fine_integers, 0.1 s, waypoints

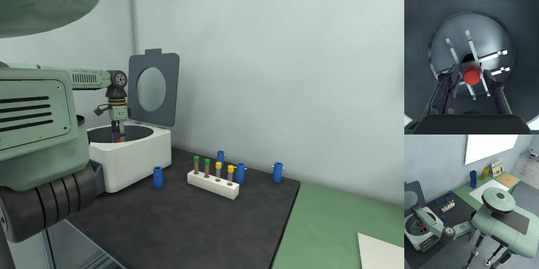R 671 290 126, 0 0 -100, -50 -87 0, 50. Base. Camera 68 -323 385, 89 36 -27, 38 -92 2
67143,29008,12576,-30328,8136,-16,5026,0,0,0

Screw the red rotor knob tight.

67240,28982,12476,-30328,8136,-16,33,2,-14,-2
